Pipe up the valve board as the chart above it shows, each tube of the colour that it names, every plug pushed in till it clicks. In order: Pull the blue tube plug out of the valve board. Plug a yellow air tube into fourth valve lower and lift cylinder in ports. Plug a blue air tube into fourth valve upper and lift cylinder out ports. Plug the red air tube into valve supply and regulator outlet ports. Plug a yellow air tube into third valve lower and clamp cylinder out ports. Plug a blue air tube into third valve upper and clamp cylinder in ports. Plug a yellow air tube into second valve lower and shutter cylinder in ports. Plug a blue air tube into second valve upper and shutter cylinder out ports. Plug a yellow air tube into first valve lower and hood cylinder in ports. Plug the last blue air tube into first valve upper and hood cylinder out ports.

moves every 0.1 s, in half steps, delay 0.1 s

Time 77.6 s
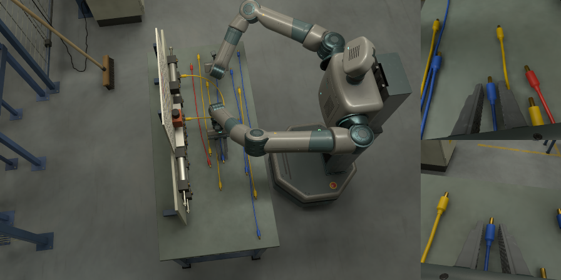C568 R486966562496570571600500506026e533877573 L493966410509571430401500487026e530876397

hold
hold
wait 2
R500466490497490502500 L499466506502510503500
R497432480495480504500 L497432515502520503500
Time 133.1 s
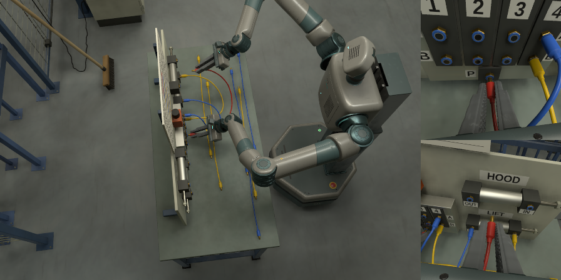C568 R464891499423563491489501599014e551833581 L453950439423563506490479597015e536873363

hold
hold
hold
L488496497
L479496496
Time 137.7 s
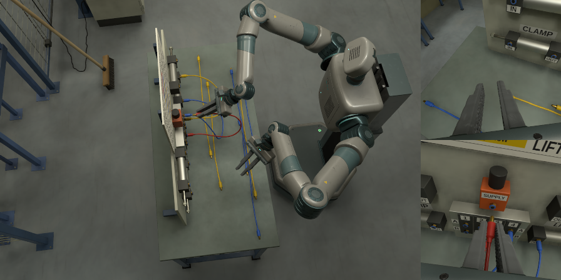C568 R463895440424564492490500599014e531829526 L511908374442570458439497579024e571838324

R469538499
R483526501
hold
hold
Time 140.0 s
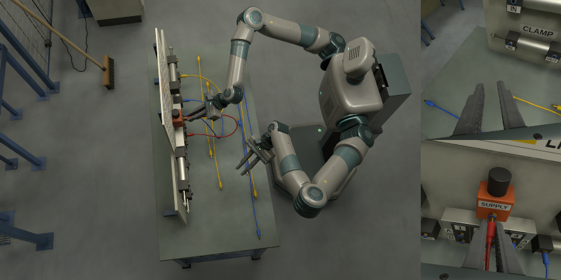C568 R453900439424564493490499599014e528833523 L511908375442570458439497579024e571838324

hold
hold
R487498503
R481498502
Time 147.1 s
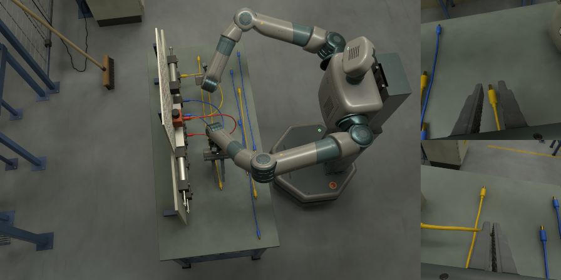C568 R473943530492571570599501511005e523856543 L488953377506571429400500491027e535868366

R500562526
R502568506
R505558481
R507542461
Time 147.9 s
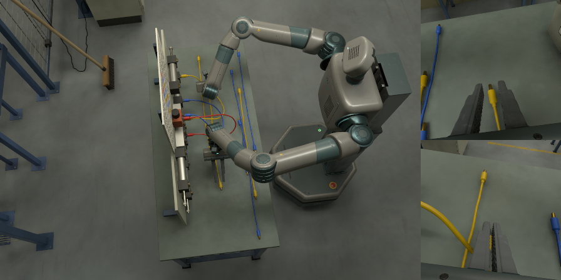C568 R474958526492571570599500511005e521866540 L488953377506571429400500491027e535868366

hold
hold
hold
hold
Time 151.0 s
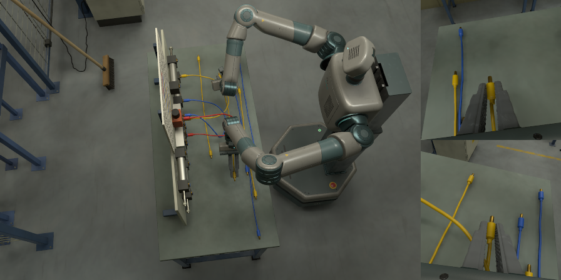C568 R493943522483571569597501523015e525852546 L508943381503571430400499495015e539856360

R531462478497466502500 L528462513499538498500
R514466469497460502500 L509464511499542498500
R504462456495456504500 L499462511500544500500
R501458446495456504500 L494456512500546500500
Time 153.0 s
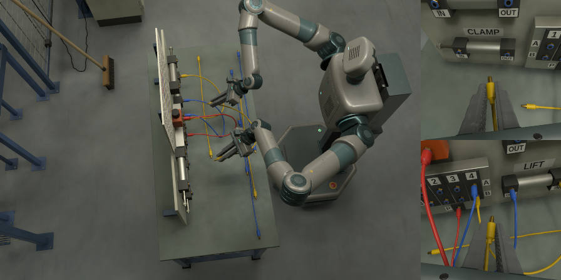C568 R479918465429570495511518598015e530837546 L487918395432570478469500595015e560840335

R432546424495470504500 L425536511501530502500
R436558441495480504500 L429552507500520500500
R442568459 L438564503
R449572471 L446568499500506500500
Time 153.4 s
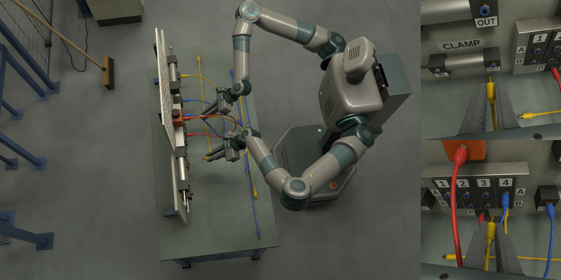C568 R466926450430569480491520598015e525847540 L472924396429570492488500599015e558847333

R460568481 L456566499
R469560486 L466560499
R481540492 L480540498
L492520499
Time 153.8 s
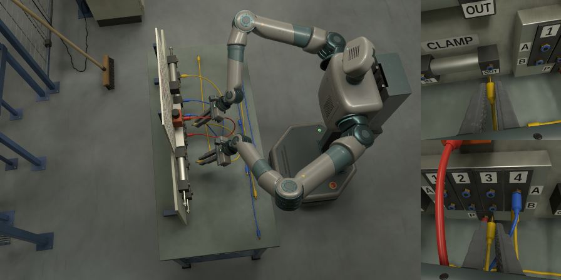C568 R460936446430568479490521597015e522854537 L465934396429570493490500600015e555853335

hold
R501498502500500500500
R501498502
hold
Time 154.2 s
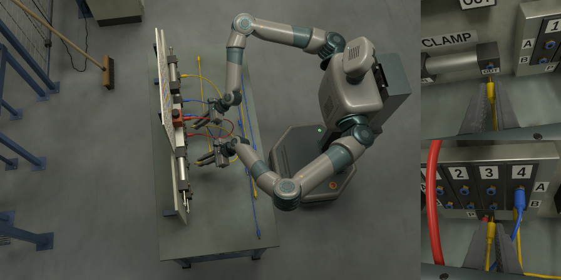C568 R458938446430568479490521597015e522857536 L464937396429570493490499600015e554855335

hold
L502498503
R502498503
L504496505
L502496503
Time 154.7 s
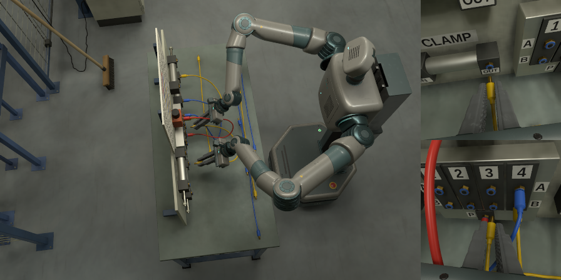C568 R458938446430568479490521597015e522857536 L464937396429570493490499600015e554855335

hold
hold
R492498499500498500500e499498493 L491498502e491498512
R482496499 L481496502498498501500e488498517
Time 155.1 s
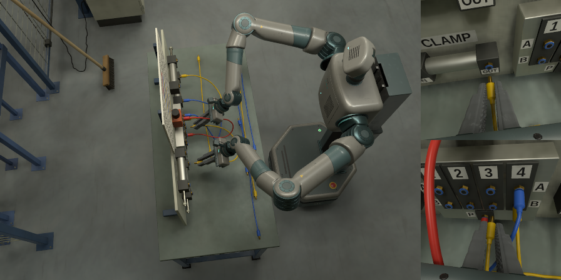C568 R458938446430568479490521597015e522857536 L463937396429570493490499600015e554855335

R479496499 L478496502e486500518
R482498499 L480496500e490502513
R484498500 L484498500e492506509
R486498498 L484498500e493504508
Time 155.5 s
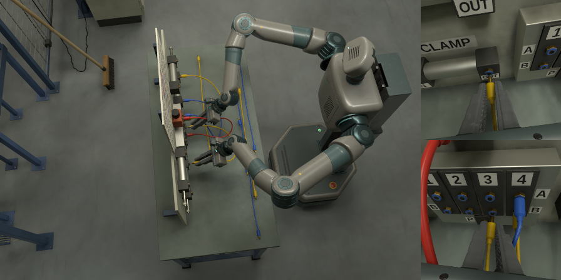C568 R455938445430568478490521597015e522856535 L460937396428569492489500599015e552855337

R484498500 L484498500e493504508
R484498500 L484496500e491502512
R488498501
R493498501 L493498501
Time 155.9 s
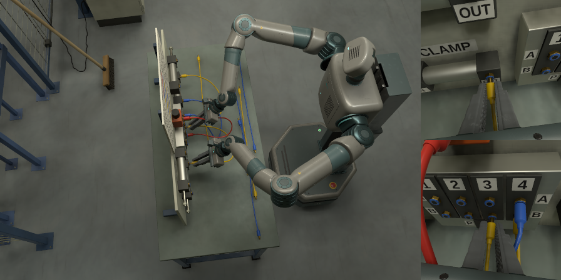C568 R452938445430568478489520597015e522856534 L457937396429570492489500599015e552855338

hold
L496498501
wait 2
R487498500 L487498500
R479498499 L479496499
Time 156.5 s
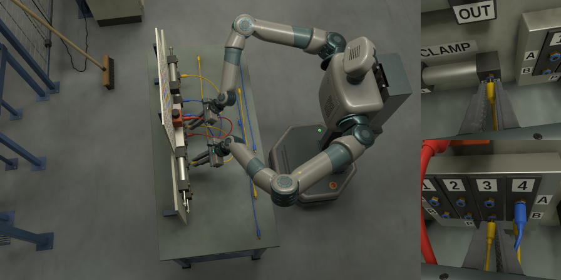C568 R452938445431569478490521597015e521856534 L457937396429570492489500599015e551855339

R473498498 L473496498
R473498498 L473496498
R473498498 L473498498
hold
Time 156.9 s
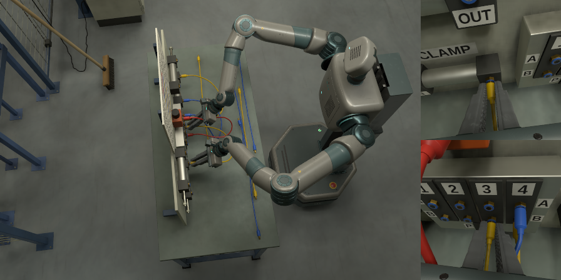C568 R450938445431569478490520597015e521857533 L455937396430571492489500599015e551855340

hold
hold
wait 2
R493498501 L493498501
R498498501 L501498502
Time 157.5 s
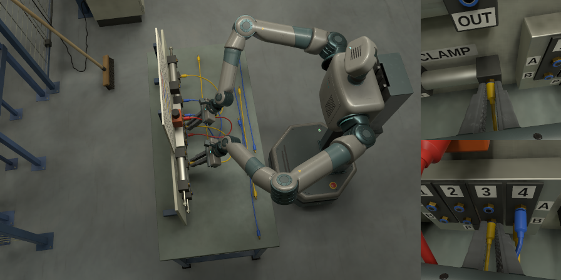C568 R450938445431569478490520597015e521857533 L455937396430571492489500599015e550855340

R501498502
R501498502498500501510 L501498502500502503510
R498498501498500501509 L501496502500502503509
hold
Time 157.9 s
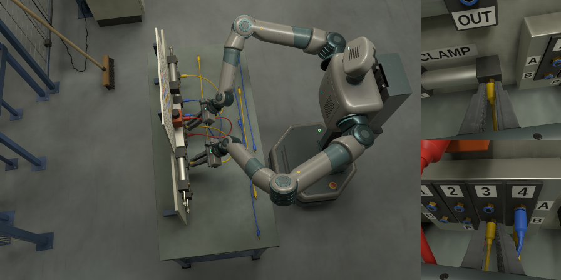C568 R449938445431569478489521597025e521857533 L454937396429570492489500599024e550855339

hold
R507492502 L510492503
R519482508 L525476503
R532470515 L545456505500498500500
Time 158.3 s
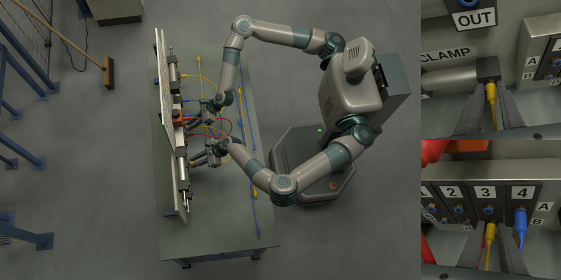C568 R449938445430568478489521597024e521857534 L455936396428569493490500599024e551855339

R539460527 L565434508500496500500
R542458541 L575422507500494500500
R538460554 L581416502500488500500e530440489
R535462564 L584416497500482500500
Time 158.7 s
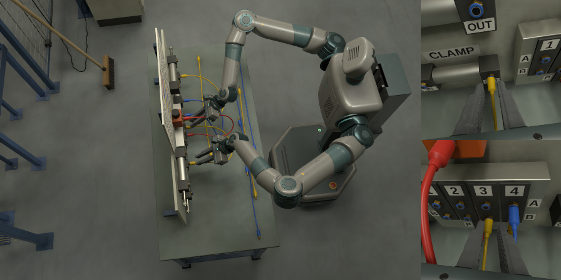C568 R455932449430568477489521597023e524852541 L465926396428569491488500599024e557847335

R542456566e528462562 L582430481500476500500
R553442568 L580452460499468498500
R574426564503504500500 L577480437500462497500
R587414562503508500500 L575498421500456500500
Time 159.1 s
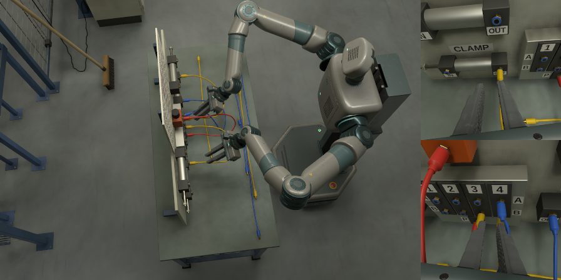C568 R460927455431568475487522597020e527848549 L476917392430569483476499597024e561840333

R594422548506514501500 L573514409500452500500e515508478
R585448524504518499500 L568524398500450500500e515512478
R572482504509526498500 L563532392502450499500e515514478
R566508496509534498504 L564534391502450499500
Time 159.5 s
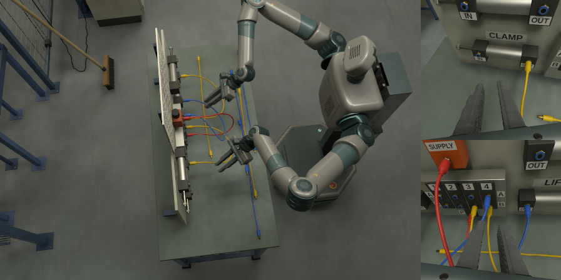C568 R475914465429568480493521597024e533838556 L488917380436569466453499588024e564840330

R565524492510542500500 L567530394500450500500
R566532494510546500504e470492378 L572526397499450498500
R566536494510548500500e472498367 L572524400499450498500
R566538494510548500500 L572526400500450500503
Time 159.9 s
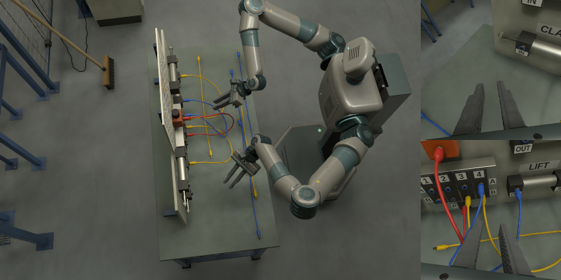C568 R485917463428569499514516598029e530835541 L499923361448570450430498571024e568844324

R565538492510546500500 L572528400500450500500
R565538492510546500503 L572528400500452500500
R568538492509546498500 L571526403500452500500e532522467
R569538494509548498500e492532384 L573524405500452500500
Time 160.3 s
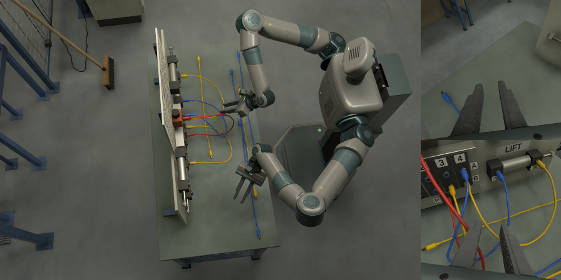C568 R496924462431569522539511591032e527836520 L510928344464570438413498548027e573848318

R569538494509548498500e506516378 L573524405500450500500
R568538492512546499504e513514378 L572526407502450499500
R565542492510544500500e519508386 L569532410502452499500
R561546493509542498500e520518396 L564538419500454500500
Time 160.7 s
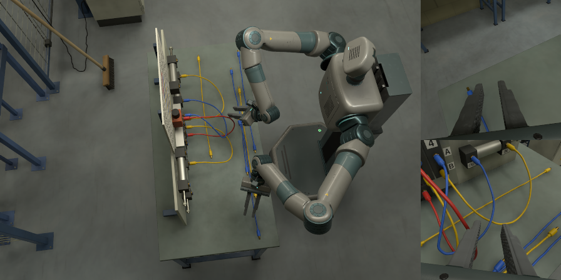C568 R507931461440568543563506578036e527839500 L522932328483570431403498522027e580852311

R548560496507538499500e512534414 L551552439499458498500
R534576498506532498500 L537570460499462498500
R520590502504526499500 L521586481500468500500
R511594504504522499500e484594470 L511592494500472500500
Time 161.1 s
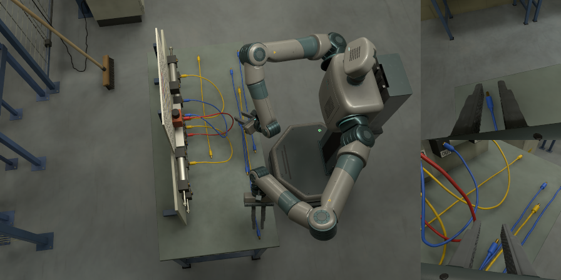C568 R515940459452565559579502562036e529844485 L531941316501571429400498497027e584858308

R507568505e485580484 L507568499500480500500
R505536503e491548495
hold
hold
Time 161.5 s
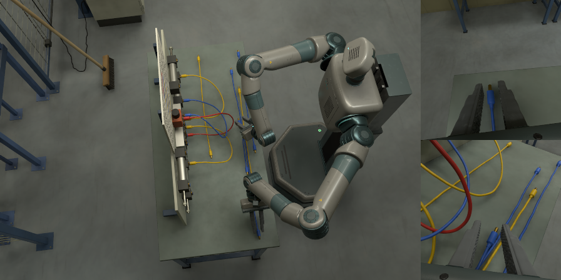C568 R516953459458564565584501554036e527857481 L532954315511571430401499484027e578864310

L502498503
hold
R499512506499502498497 L500504500
R498534514499504498500 L502510499500502500500
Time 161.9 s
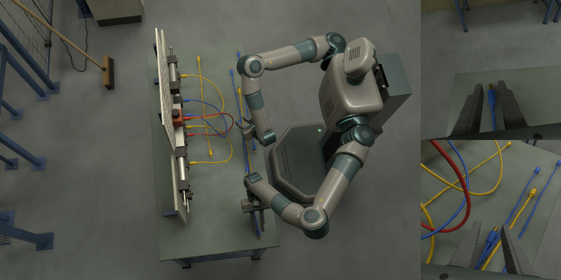C568 R516953460458564564584501554036e527857481 L533954315511571430401498483027e578864310

R498548520 L505516496
R496550521500504500500 L506522495
R496540514 L506524495499502498500
R495528507 L506524495
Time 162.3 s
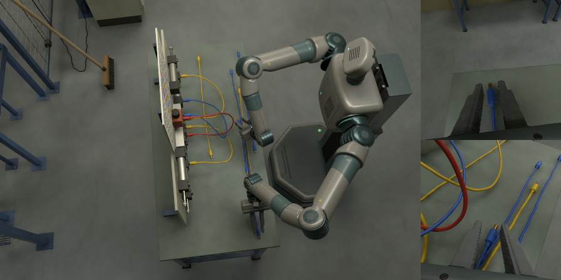C568 R516959462460564565585500552033e526862482 L533957314510571430401498484027e578866310

R493516501 L506522498
R489506499 L504518499500502500500
R486500498 L503514500
R484498500 L503512500
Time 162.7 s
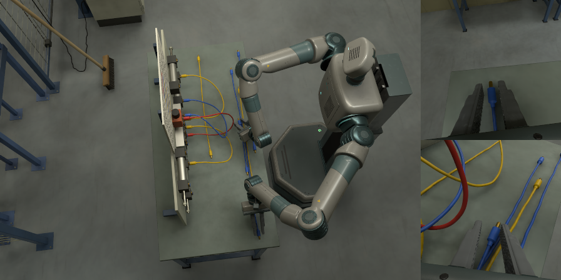C568 R514963462461564566586500551033e525865481 L534961314510571430401499485027e578868310

R483498498 L503510500
R483500498 L501508502
R486500498 L501508502
R490498500 L502508503
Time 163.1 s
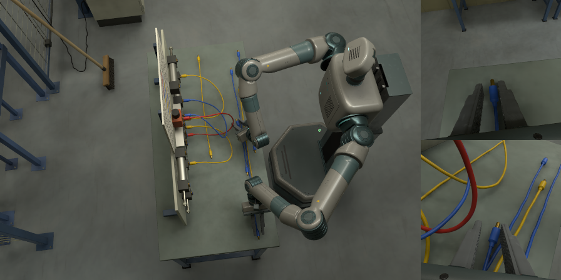C568 R511963462461564566586500551033e525865482 L534963313510571430401499486027e578869310

R496498501 L502508503
R502500503 L502508503
R505506503 L501508502
R505516503 L501508502
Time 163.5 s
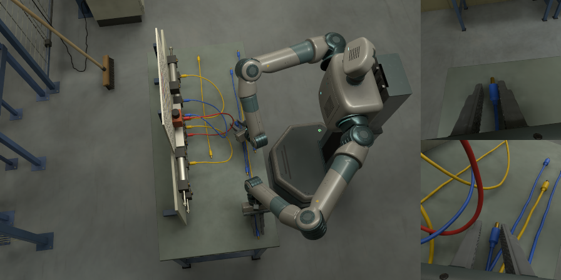C568 R510964461461564566586500551033e525866482 L534965313510571430401499486027e577870310

R504518502 L501506502
hold
hold
hold
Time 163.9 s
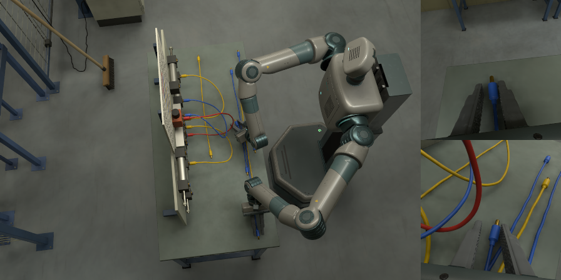C568 R510966462460564566586500551033e525867481 L534966313510571430401499486027e577871310

R501502502497500500467 L501502502500500500474
hold
hold
hold
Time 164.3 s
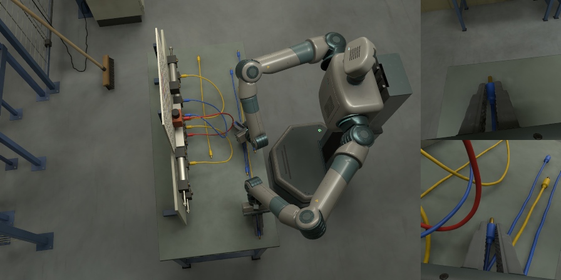C568 R510966461460565565586500552015e525868481 L534966313510570430401500485015e576871311

R500502503500500500500
hold
hold
R508470504500498500500 L498470514500504500500
R516438508499494498500 L495440529500510500500
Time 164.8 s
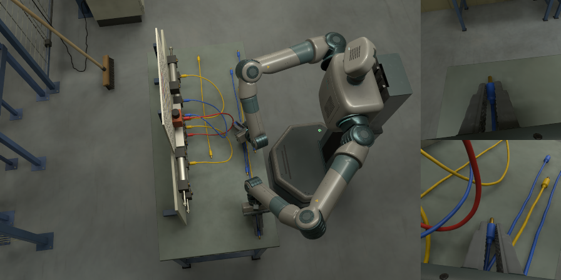C568 R511966461461564565586500551015e525868481 L534966313510570430401500486015e576871311

R521410511499490498500 L494410541500514500500e506450501
R524398517499488498500 L496400549500518500500e504444505
R516394523500484500500 L492400555500524500500e500442510
R504392528500478500500 L486402560500530500500e502446509
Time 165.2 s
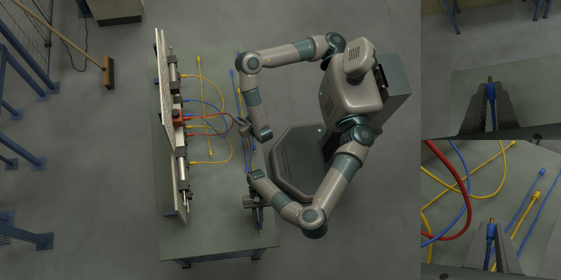C568 R513952463457565562582500557015e525857485 L532953320503571430400499494015e577864310

R492390535502474499500 L480404565500538500500e501448512
R487388538500470497500 L476404570500542500500e501448512
R487394538499468498500 L478412569499546498500e503448513
R488404533497468500500 L478418563497548500500
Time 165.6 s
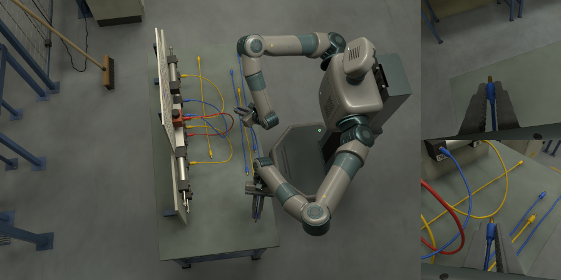C568 R512934468448566555572500569015e527841495 L529937330488571431401499516015e578855312

R489428521496468501500 L482436552498548501500
R492450509496468501500 L485454540500548500500
R495470497494466502500 L488466533500548500500
R497482487494466505500 L488472530500548500500
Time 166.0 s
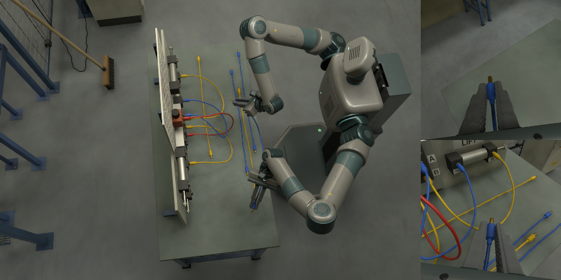C568 R510923471439567542558502581015e530829508 L526927339469571436410500543015e582849312

R498486481491466505500 L489472531498548501500
R498488478491466505500 L487470536498548501500
R491486479491466505500e504490538 L480470536498548501500e546516471
R481484476491468505500e505490545 L468472538498548501500e542524469
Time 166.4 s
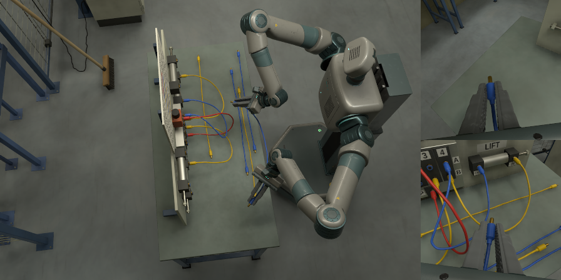C568 R509920468431567526541507591015e531826514 L523923344453570447425500566015e589848308

R456478471491466505500e505492558 L447476536501548502500e533522477
R430470466491466505500e504498570 L424480537501548502500
R407462463491466505500e505502580 L403482538500548503500
R392458463491466505500e505508580 L389484539500550503500
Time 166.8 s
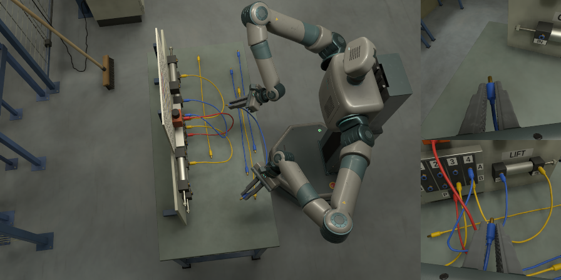C568 R499916462425566507520512597015e533825526 L511919350439570464449500586015e595851304

R386458462489466506500e504512576 L379488540500550503500
R385462461489466506500 L376490539500548503500
R389476460491468505500 L379500537501546502500
R393496462491470505500 L382514534501542502500
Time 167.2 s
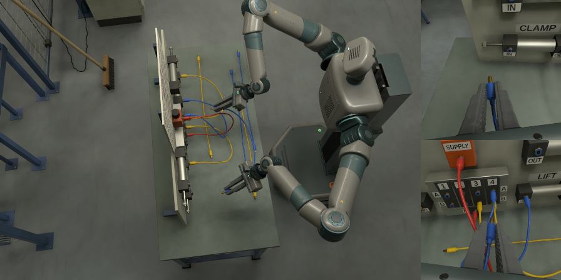C568 R480910455424564490502518598015e533827537 L491918356431570482474500597015e591851306

R407524466492478503500 L396534526501532502500e449512525
R418546470494484502500 L411552517500522503500
R435562475 L428564509
R446568476e469562474 L443570502
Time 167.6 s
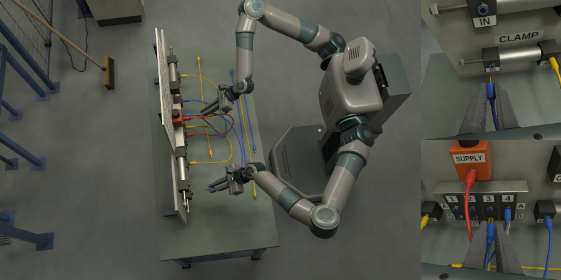C568 R467915450425563480491521597015e530833539 L476924359429570492488500599015e585852308

R457568481498498501500e471558469 L456568499
R468560485 L466560499
R481538492 L480538500
R493520498 L491518502
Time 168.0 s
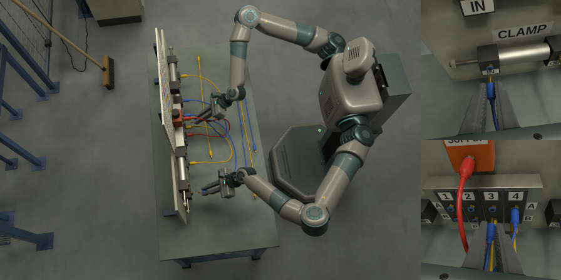C568 R459926446425563479490521597015e525843535 L468935359428569493490500599015e578858311

hold
L502498503
hold
R501498502
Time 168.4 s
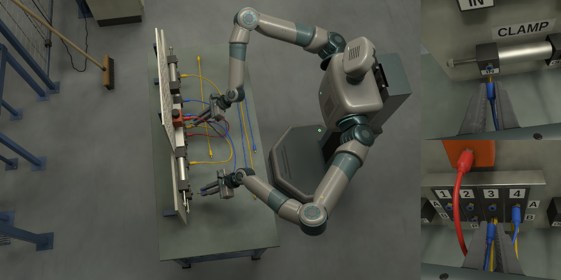C568 R458927446425563479490521597015e525845534 L467937359428569493490499599015e577859312

hold
hold
hold
R493496501 L494496502
R486494498501500502500 L486496501499502498500
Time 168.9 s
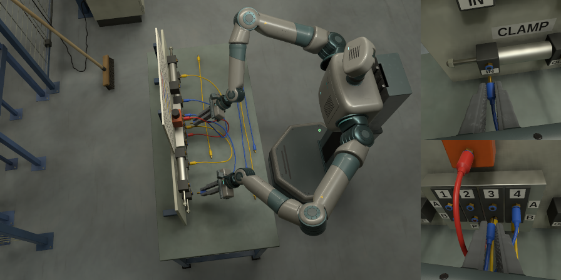C568 R458927446425563479490521597015e525845534 L467937359428569493490499599015e576859312

R482494499 L481496502
R483496501 L483496501
R486496501 L486496501
R486496501 L486496501
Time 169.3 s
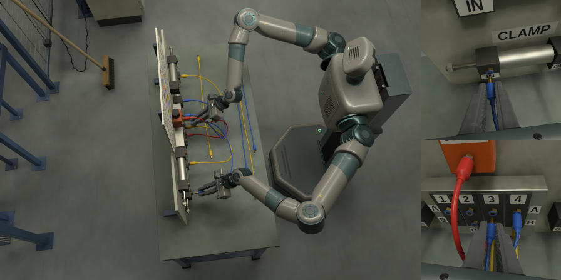C568 R455927445425562479490520597015e524845533 L464937359429570493490500600015e575859313

R484496500 L484496502
R483498501 L484498500
L488498501
hold
